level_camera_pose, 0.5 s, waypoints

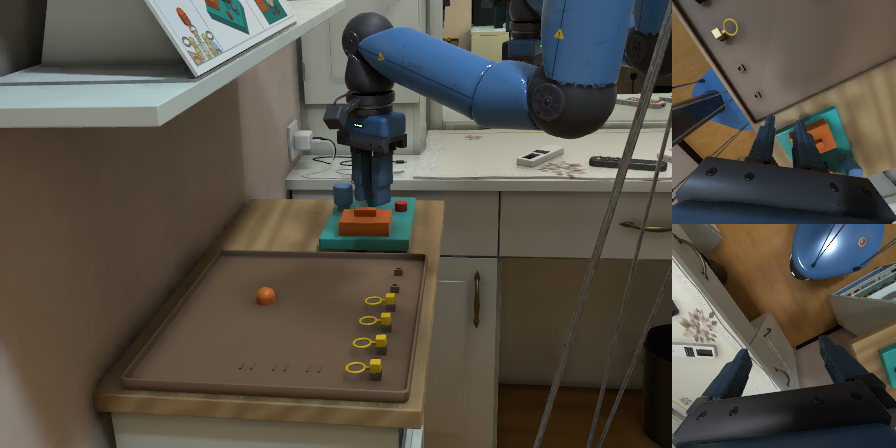R 351 324 1520, 0 100 0, -48 0 -88, 94. L 38 366 1122, -1 100 -1, -69 0 72, 27. Base. Camera 481, -2 34 94, 100 5 0
R588581630500600500452500412094 L509591530499600499431500572027 B500500500

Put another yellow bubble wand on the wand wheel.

L512601499499600501492499600027
